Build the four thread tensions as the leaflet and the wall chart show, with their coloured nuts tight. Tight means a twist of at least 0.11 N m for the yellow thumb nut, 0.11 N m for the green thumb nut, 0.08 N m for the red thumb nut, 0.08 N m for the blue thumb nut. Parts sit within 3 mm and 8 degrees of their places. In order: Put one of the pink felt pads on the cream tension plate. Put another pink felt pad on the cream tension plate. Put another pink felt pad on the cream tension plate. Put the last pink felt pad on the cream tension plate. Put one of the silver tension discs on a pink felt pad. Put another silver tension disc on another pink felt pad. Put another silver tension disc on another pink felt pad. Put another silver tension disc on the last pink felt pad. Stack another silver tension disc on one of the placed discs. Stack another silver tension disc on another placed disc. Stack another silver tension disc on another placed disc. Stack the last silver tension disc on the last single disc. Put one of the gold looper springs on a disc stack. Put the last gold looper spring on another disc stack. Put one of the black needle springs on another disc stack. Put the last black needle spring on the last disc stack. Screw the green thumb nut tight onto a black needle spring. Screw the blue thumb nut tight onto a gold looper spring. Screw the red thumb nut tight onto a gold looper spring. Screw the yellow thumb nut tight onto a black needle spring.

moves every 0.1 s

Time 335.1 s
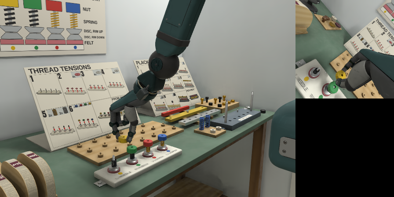C512 R482562423498600502414498550012t515527624i516564625m506545564e546433390

R484506460499491500500
R489507468499493500500
R493505479
R497502490
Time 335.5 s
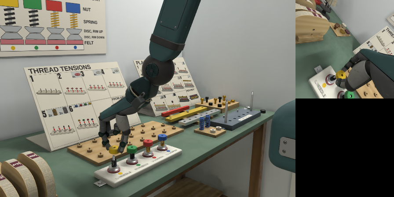C512 R478565412498600501410498543012t515527624i516564625m506545564e542434386

R499500496500499500500
hold
hold
hold
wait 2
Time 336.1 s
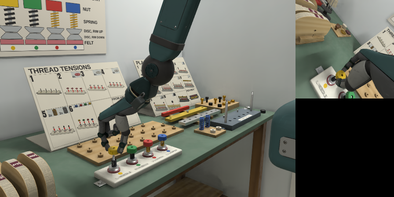C512 R478565411498600501409498542012t515527624i516564625m506545564e542434385

R499501501
hold
hold
hold
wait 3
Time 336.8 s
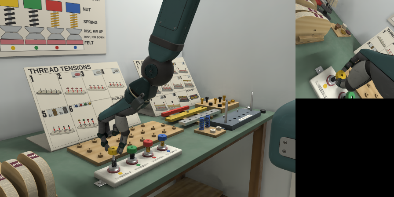C512 R478565412498600501409498542012t515527624i516564625m506545564e542434385

R500501500499501501500
R500501500499502501500
hold
R500500500
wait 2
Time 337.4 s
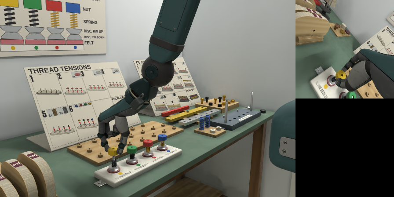C512 R478565411497600500410498544012t515527624i516564625m506545564e542434385

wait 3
R500500499500499499500
R500500499501498499500
R500499499502498500500
R500499500501499500500
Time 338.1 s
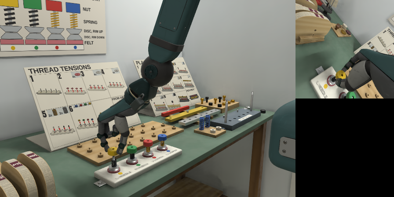C512 R478565411498600501409498542012t515527624i516564625m506545564e542434385

R500500500
hold
hold
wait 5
R500501500
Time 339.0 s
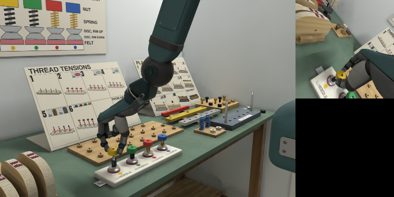C512 R478565411498600502409498542012t515527624i516564625m506545564e542434385

R500502500
R500503500e500503500
R500503500e501504499
R500503500e501504499
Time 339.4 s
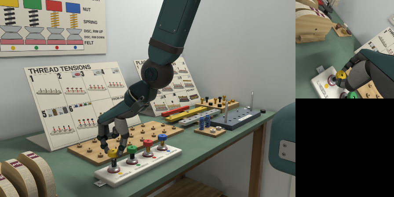C512 R478566411498600502409498542012t515527624i516564625m506545564e542435385

R501504500e500504500
R501504500e500504500
R500504500t502508499i500494499m500500499e500504500
hold
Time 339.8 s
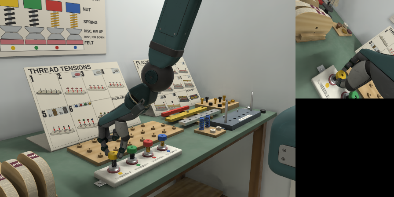C512 R478568411498600502409498542012t515528624i515564625m507545563e542437385

R500500500
R500500500
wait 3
R501501500t501506498i501494498
R501502499499501500500t500502499i500498499
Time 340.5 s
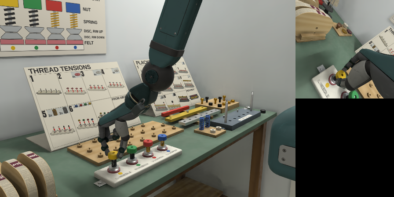C512 R478568411498600502409498542012t516528624i515565625m507545563e542437385

R499503496499500500500t500499500i500501500
R499502491500498500500t500496500i500503500
R503501486500497500500t500495500i500504500
R508499487t500496500
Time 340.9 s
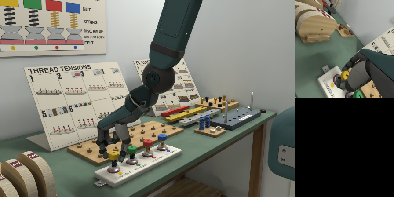C512 R479569407498600501408498540018t515524624i515570625m507545563e541437384

R507498501500501500500
R504499515500504500500
R507499521500505500500
R511499520500505500500
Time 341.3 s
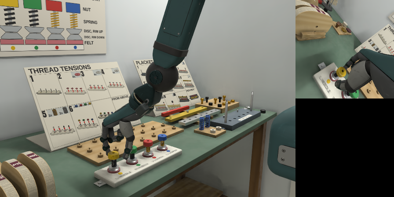C512 R481568411498600501410498543021t515523624i515574626m507545563e543436385

R498498519500504500500i500495499
R481497516500501500500i500496499
R482499501500498500500i500499500m500499505
R491500485500496500500i500501500m500498507
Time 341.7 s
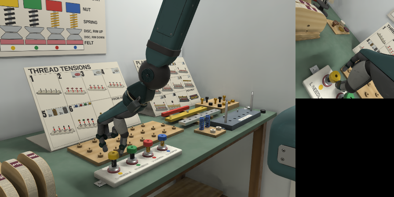C512 R477568415499600501410498544020t512522624i515569625m507544566e542438387

R491499479500495500500m500499507
R488500480500495501500t504503500
R504502482500497501500t505506500
R522502487t503507500
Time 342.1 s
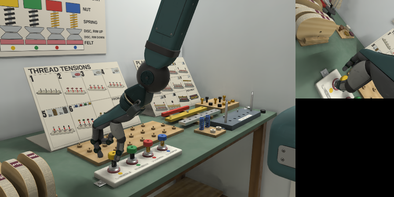C512 R477568407498600501408498539019t516523624i515571625m507543571e541437384

R520500501500502500500t501502500m500500502
R508500515500504500500t499500500
R509501521500505499500t499499500i500497500m500500502
R514501520500505500500i500495500
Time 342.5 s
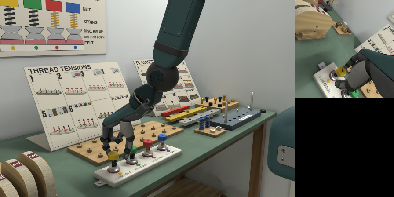C512 R482568412498600501410498544020t516524624i515574626m507543573e543436385

R499500518500504500500i500494500
R480499515500501500500
R480500502500498499500i500499500
R491500486500496500500i500501500m500501501
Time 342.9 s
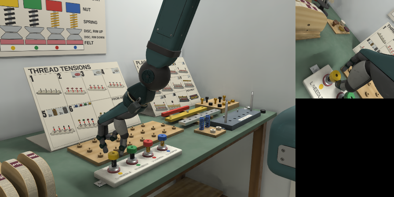C512 R477568416499600501411498545018t514523624i515569626m507543573e542438387

R492500479500495501500
R489500480500495500500
R502501482500497500500t505504500
R519501485t503506500
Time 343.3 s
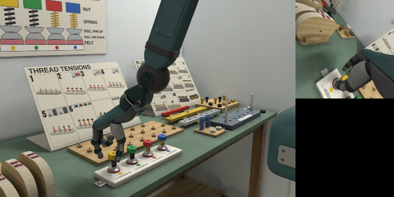C512 R477569407498600501408498539020t516522625i515570626m507544574e540437384

R518500499500502501500t501502500
R508501515500504500500t499500500
R509502522500505499500
R513502521500505499500
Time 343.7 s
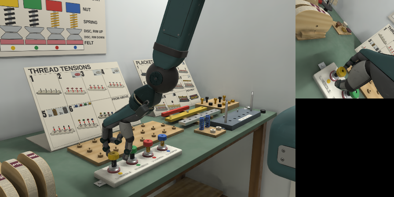C512 R481569411498600501410498543020t516523625i515574626m507544574e542436386

R498501518500504500500i500496499
R479501514500501500500i500497499
R481501500500498500500i500499500
R491499485500496500500
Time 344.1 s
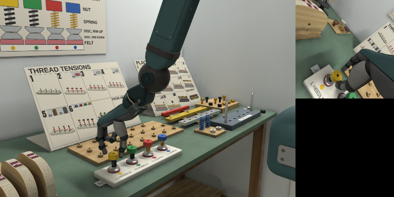C512 R476569415498600501410498544020t512522625i515570625m507544574e541439387

R491498479500495500500
R488499481500495500500t505503500
R503499483t506506499
R522499486t504507499
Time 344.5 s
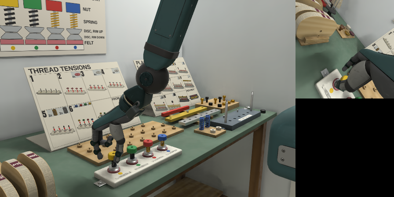C512 R477569407499600501408498539019t516523624i515570626m507544574e540438384

R521499499500502501500t501503500
R509500514500504500500t499500500
R508501521500505499500t498499500
R513500522500505500500i499496499
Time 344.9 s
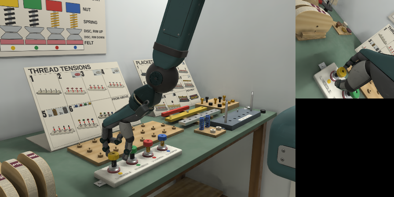C512 R482569412498600501410498544020t516524624i515574626m507544574e543436385

R499500520500504500500
R480500515500501500500i500496499
R481502501500498499500i500499500
R492500486500496500500
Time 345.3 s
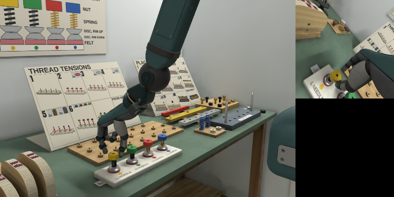C512 R477569415499600501410498544019t512523624i515570625m507544574e541438387

R493499480500495500500i500501500
R489499480500495500500t504502500
R502500482t505504500
R520500485500499501500t504506499
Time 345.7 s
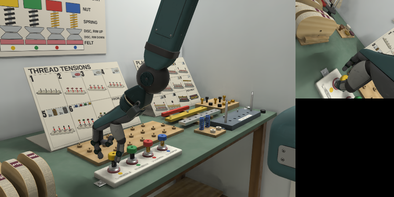C512 R477569407499600501408498539020t516522625i515570625m507544574e540438384

R521499499500502501500t501502500
R510498514500504500500t499500500
R509500521500505499500i499497500
R515500520500505500500i499494500
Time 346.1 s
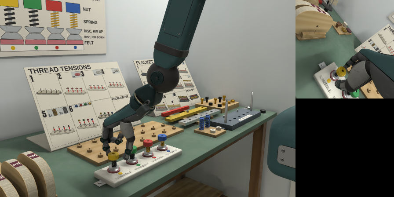C512 R482569412498600501410498544021t515524624i515575626m507544574e543436385

R513499512500504500500i500493499
Ri501493499
Ri500499500
Ri500501500
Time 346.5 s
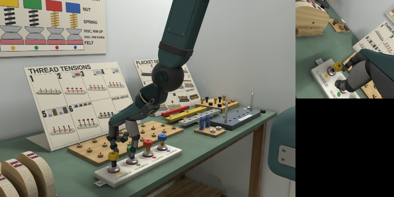C512 R484568414498600501411498546018t515523624i515568625m507544574e544436387

hold
Ri500501500
R492500504
R479501511
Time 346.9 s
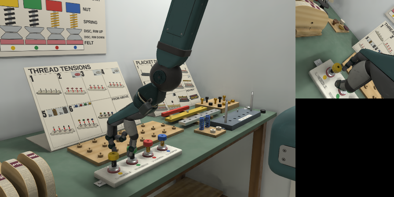C512 R483568414498600501411498546019t515523624i515570625m507544574e544436387

R476501506500499500500
R486500489500497500500
R492499478500495500500
R488499478500494500500
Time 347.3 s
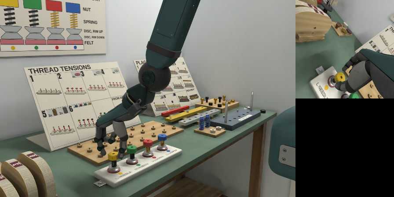C512 R476568411498600501409498542022t512520625i515570625m507544574e541438386

R493500482500496500500t504503500
R512501484
R522501494500501501500
R514500510500503501500t500501500
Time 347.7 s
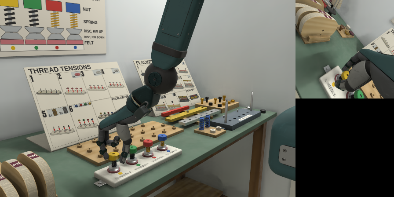C512 R480569407497600501409497540019t516523625i516571626m507544574e541437384

R508501519500505500500
R513501521500505499500
R508500519500504499500i499496500
R487499517i500495500
